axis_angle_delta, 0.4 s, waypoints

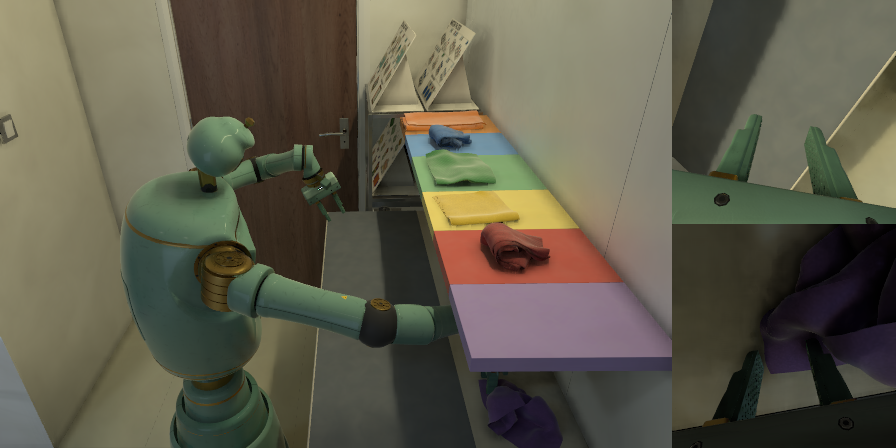R 617 -416 865, 3 -2 -100, -35 -94 1, 40. L 456 211 1040, 40 -14 -91, -91 6 -41, 40. Base. Camera 32 -1098 1767, 27 83 -49, 94 -33 -3

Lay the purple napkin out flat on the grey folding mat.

right position: 0.0 0.0 -0.6
base: 0.0 0.0 0.0
